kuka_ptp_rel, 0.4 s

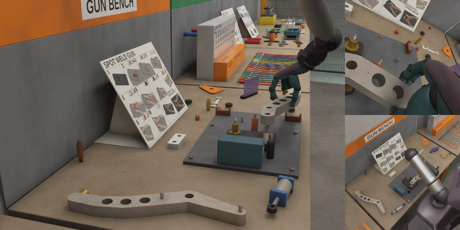R joints 8 69 -42 126 -37 -59 46, 352 -249 117, 0 1 -100, 91 -41 0, 41, tips 15 19 124, 24 75 126, 6 75 125, -10 42 56, -22 42 51. Torso joints 903. Base. Camera 301 1020 487, 31 -90 -32, -95 -32 -1

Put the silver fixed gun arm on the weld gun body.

PTP_REL {A1 1.00, A2 2.05, A3 1.39, A4 -1.06, A5 1.57, A6 -1.16, A7 -0.65}
GRIP(26.6)
